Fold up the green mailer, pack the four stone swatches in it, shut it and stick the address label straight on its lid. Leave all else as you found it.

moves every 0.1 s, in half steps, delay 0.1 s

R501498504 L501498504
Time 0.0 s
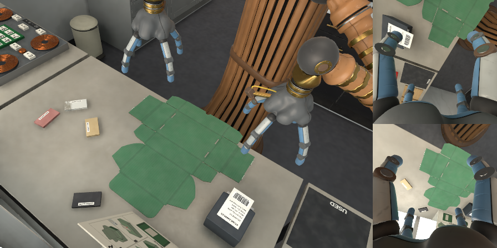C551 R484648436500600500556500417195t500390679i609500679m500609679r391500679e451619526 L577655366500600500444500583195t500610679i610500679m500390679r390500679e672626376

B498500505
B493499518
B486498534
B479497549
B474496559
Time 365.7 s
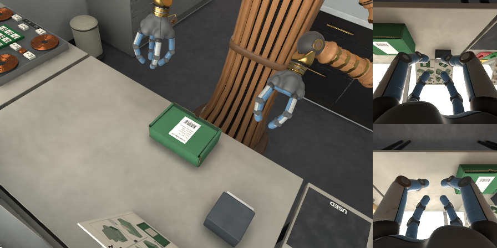C551 R480669461485597479518482403049t500466679i534500679m500534679r465500679e444541547 L584672393462575446588547503049t500535679i535500679m500466679r465500679e712645432

hold
hold
hold
hold
hold
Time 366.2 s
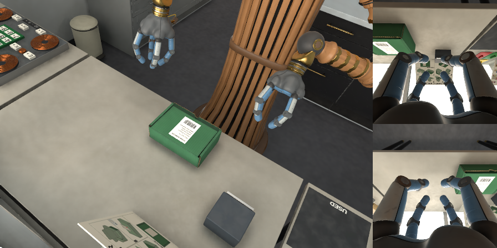C551 R480669461485597479518482403049t500466679i534500679m500534679r465500679e444541547 L584672393462575446588547503049t500535679i535500679m500466679r465500679e712644432

hold
hold
hold
hold
hold
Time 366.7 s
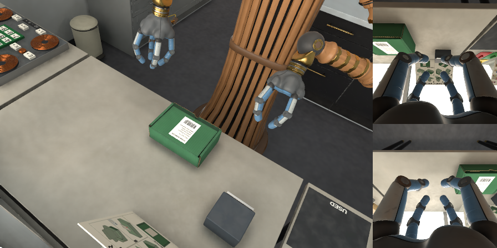C551 R480669461485597479518482403049t500466679i534500679m500534679r465500679e444541547 L584672393462575446588547503049t500535679i535500679m500466679r465500679e712644432

done
